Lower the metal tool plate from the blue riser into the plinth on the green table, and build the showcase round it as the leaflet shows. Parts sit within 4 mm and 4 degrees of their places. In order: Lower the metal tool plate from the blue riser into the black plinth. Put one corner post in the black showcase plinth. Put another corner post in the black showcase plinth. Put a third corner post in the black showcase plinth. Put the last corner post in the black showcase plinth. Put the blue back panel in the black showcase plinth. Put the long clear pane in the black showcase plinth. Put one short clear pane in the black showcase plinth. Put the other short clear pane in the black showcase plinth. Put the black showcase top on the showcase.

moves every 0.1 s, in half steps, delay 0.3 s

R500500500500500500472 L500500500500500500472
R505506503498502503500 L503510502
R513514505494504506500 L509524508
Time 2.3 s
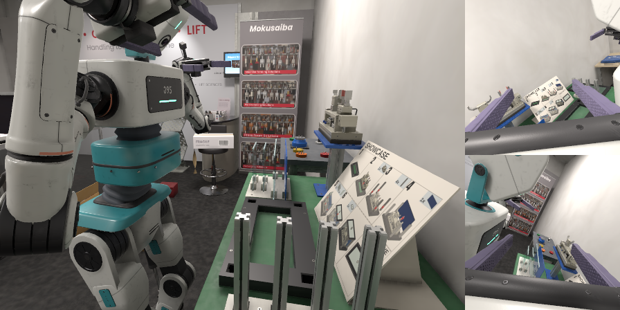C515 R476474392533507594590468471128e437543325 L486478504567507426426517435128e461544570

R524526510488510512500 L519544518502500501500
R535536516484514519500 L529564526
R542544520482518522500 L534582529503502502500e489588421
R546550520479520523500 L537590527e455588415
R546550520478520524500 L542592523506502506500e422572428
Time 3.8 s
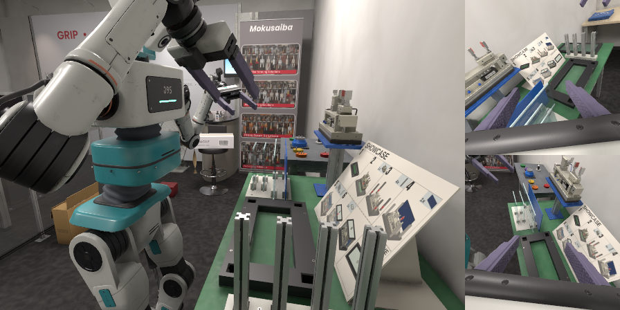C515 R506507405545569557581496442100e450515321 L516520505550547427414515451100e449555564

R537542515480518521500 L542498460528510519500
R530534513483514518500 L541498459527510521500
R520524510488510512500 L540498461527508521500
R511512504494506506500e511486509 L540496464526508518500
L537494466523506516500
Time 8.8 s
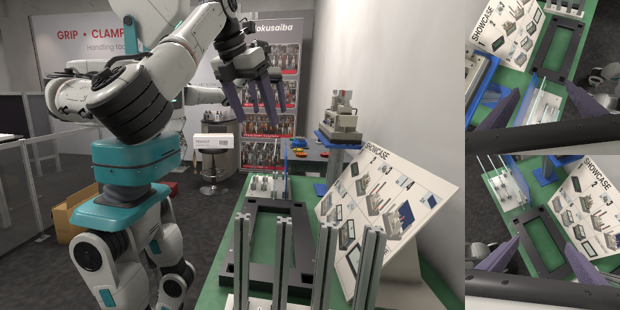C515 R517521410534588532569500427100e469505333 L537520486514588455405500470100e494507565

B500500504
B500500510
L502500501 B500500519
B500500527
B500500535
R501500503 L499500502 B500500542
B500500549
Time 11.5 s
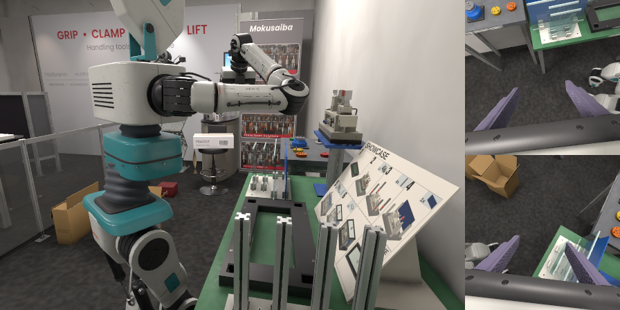C515 R499521520488588545596500527100e544505444 L441520573546588491482500402100e349507570

B500500532
B500500524
R503500499 B500500516
L503500499 B500500509
R501500498 B505500503
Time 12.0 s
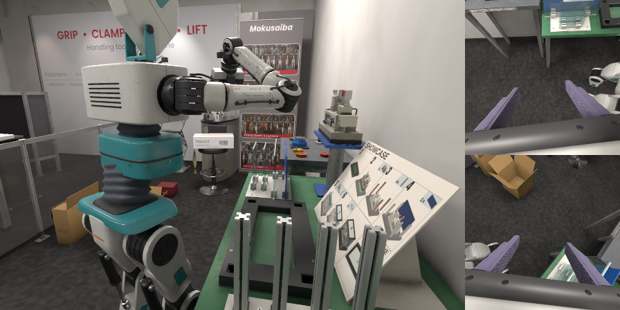C515 R487521532481588542591500542100e544505462 L421520575547588499498500400100e333507560

B518500500
B534500499
B546500500
B552500500
B550500500
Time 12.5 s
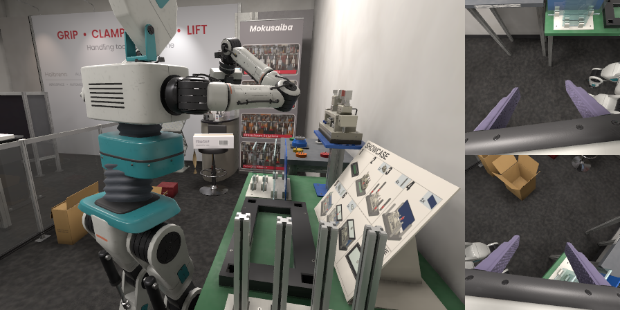C515 R488521537480588543590499543100e548505470 L422520578547588500500500400100e335507565

B541500500
R499498497 B526500501
B510500500
B501500495
B500500487
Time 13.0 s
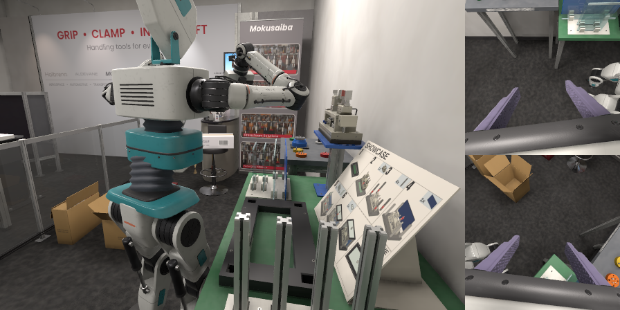C515 R502521559480588542590500543100e560505490 L436520601547588499500499400100e348507585

B502500479
B505500471
L502500501 B507500463
R501500498 B509500455
L503500499 B510499448
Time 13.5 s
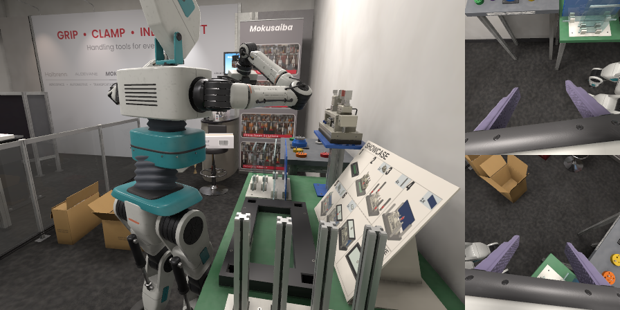C515 R506521557482588543592500539100e562505483 L442520602547588498495500400100e355507591

B510499442
B511499437
B512500432
L502500501500502500500 B513500427
B513499423
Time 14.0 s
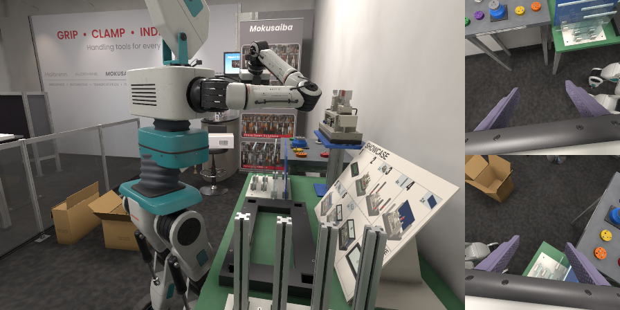C515 R524521545490588546598500521100e564505461 L469520601546588489476500403100e384507608

R501500498 B514499420
B514499419
B514499418
R500500500 B514499418
B514499418
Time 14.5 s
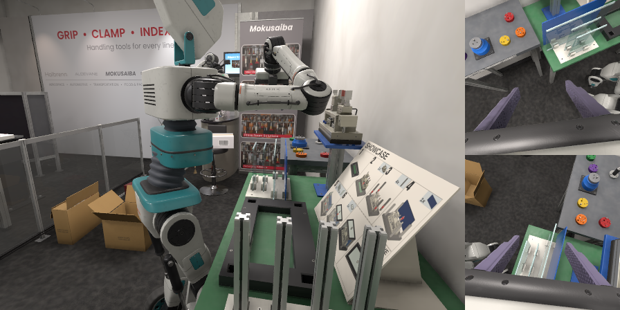C515 R544521522504588547600500492100e558505429 L508520592540588475449499414100e429507623

B514499420
B514499423
B513499426
B512499430
B511499435
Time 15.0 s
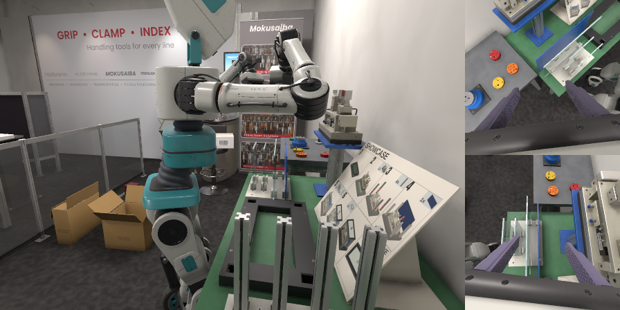C515 R558521492518588543593500462100e543505399 L545520569531588464425499434100e479507623

B510499440
L499500502 B509500446
R499500502 B508500453
B507500461
B506500469
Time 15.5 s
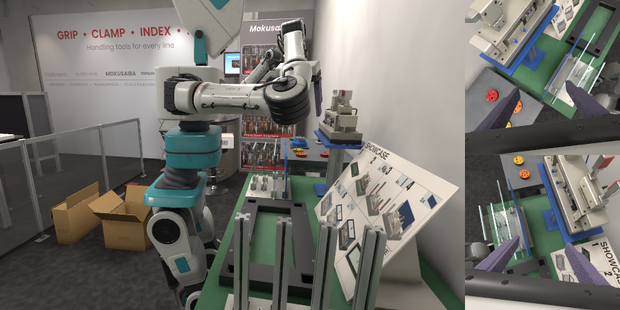C515 R562521465528588538580500440100e525505380 L569520543521588458411500455100e516507612

R502500501 B504500477
L499500502 B503500485
L498500503500498500500 B501500493
R499500502
hold
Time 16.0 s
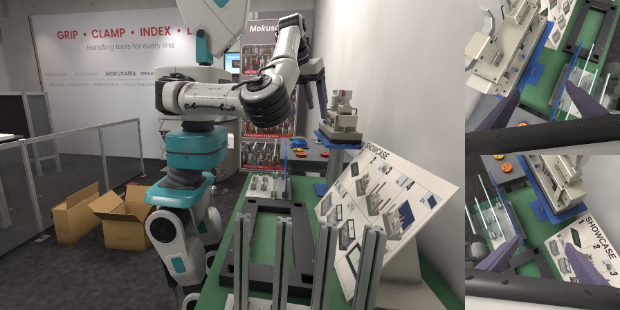C515 R562521452532588534572500431100e516505373 L578520528516588456406500466100e532507605

hold
hold
R513500501497494501500 L510498511502504501500
R527500505496488502500 L520498526504510500500
R547502507492480505500 L534496541507516500500
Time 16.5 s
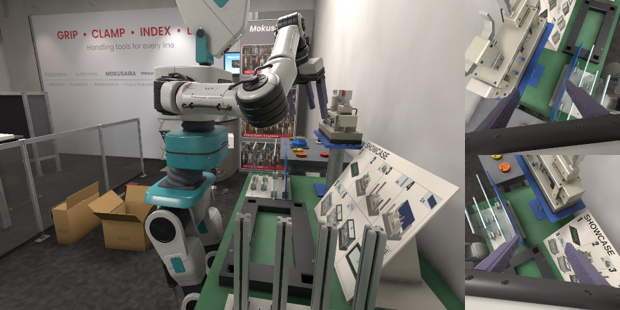C515 R561521452533588534572500430100e516505373 L578520528516588456406500466100e532507605

R561504511490472506500e528478535 L546494555509522501500e517488487
R573502511490468506500e532462545 L556494566511526502500e517472487
R577500511488468504500 L560492571513528501500
R578500509488466504500 L564492573514530499500
R578502509488466504500 L565496567514530499500e521440473
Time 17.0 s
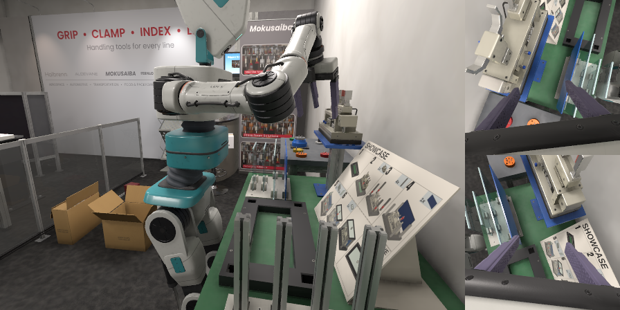C515 R573522453523591533583499445100e523501381 L586519538509591459402500480100e536504602

R575502510488468504500 L572502543514528499500e522426464
R568500508489472503500 L578504518513526498500e539436439
R551500505490478501500 L570514481511522497500e544456431
R534502502493486500500 L558520458509514496500e539472435
R516500500 L540514461507508497500
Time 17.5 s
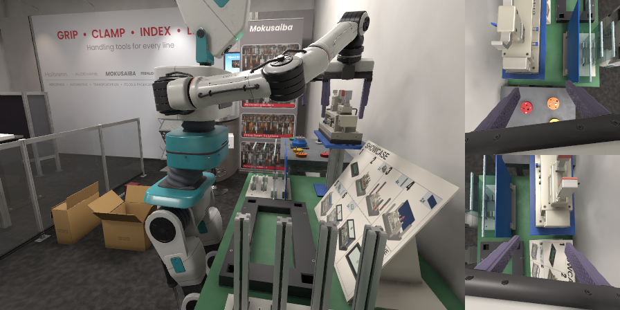C515 R595522456506596528597501476100e532491404 L606518554497595469400500510100e545491590

L525510473504504498500
L513506487503502499500
L505502496
hold
hold
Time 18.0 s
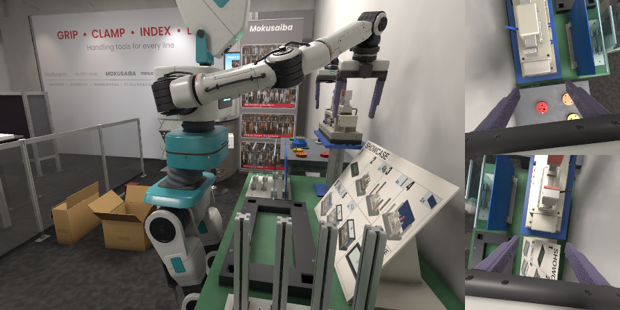C515 R599522457504597525598500482100e534487412 L615521546495596474402500518100e552486578

R501510510 L499510490
R503520523 L496522479
R505532535 L495532469498502499500
R506536541 L494536464
R505532535 L493532465
